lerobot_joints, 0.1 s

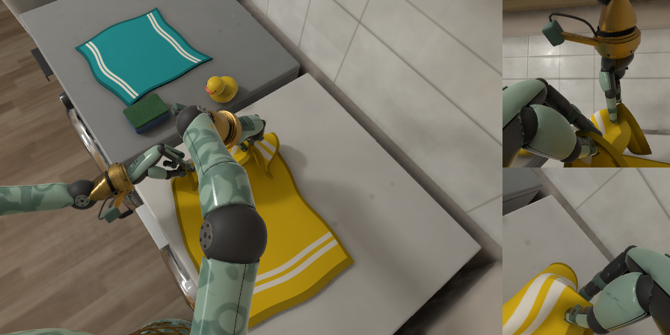R joints 122 4 33 66 -79 -67 97, 537 -177 111, 1 -10 -99, 67 -74 9, 0, tips 13 28 105, 14 43 106, 5 38 53. L joints 74 31 81 95 -67 21 8, 463 -69 106, 11 -90 -42, -81 16 -56, 0, tips 5 -33 104, 15 -39 104, 5 -38 53. Torso joints 658. Camera 191 -200 710, 44 2 -90, 15 -99 6
{"right_j1.pos": 122.1, "right_j2.pos": 4.0, "right_j3.pos": 32.7, "right_j4.pos": 66.0, "right_j5.pos": -78.8, "right_j6.pos": -66.9, "right_j7.pos": 97.2, "right_grip.pos": 0, "right_thumb_x.pos": 13.0, "right_thumb_y.pos": 28.0, "right_thumb_z.pos": 105.1, "right_index_x.pos": 14.0, "right_index_y.pos": 43.4, "right_index_z.pos": 105.6, "right_middle_x.pos": 5.2, "right_middle_y.pos": 37.9, "right_middle_z.pos": 52.7, "left_j1.pos": 73.6, "left_j2.pos": 31.3, "left_j3.pos": 80.7, "left_j4.pos": 95.3, "left_j5.pos": -67.0, "left_j6.pos": 20.7, "left_j7.pos": 7.8, "left_grip.pos": 0, "left_thumb_x.pos": 5.1, "left_thumb_y.pos": -32.8, "left_thumb_z.pos": 104.2, "left_index_x.pos": 15.0, "left_index_y.pos": -39.5, "left_index_z.pos": 104.4, "left_middle_x.pos": 5.3, "left_middle_y.pos": -37.7, "left_middle_z.pos": 52.9, "t1.pos": 658.4}

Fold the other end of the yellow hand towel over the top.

{"right_j1.pos": 127.3, "right_j2.pos": 10.1, "right_j3.pos": 29.6, "right_j4.pos": 81.8, "right_j5.pos": -89.8, "right_j6.pos": -59.0, "right_j7.pos": 107.7, "right_grip.pos": 0, "right_thumb_x.pos": 15.6, "right_thumb_y.pos": 55.2, "right_thumb_z.pos": 93.4, "right_index_x.pos": 19.1, "right_index_y.pos": 17.2, "right_index_z.pos": 91.2, "right_middle_x.pos": 5.2, "right_middle_y.pos": 37.9, "right_middle_z.pos": 52.6, "left_j1.pos": 75.8, "left_j2.pos": 27.3, "left_j3.pos": 76.3, "left_j4.pos": 95.6, "left_j5.pos": -59.3, "left_j6.pos": 25.4, "left_j7.pos": -2.3, "left_grip.pos": 0, "left_thumb_x.pos": 15.3, "left_thumb_y.pos": -55.2, "left_thumb_z.pos": 95.4, "left_index_x.pos": 18.5, "left_index_y.pos": -20.0, "left_index_z.pos": 94.0, "left_middle_x.pos": 5.3, "left_middle_y.pos": -37.7, "left_middle_z.pos": 52.8, "t1.pos": 659.1}
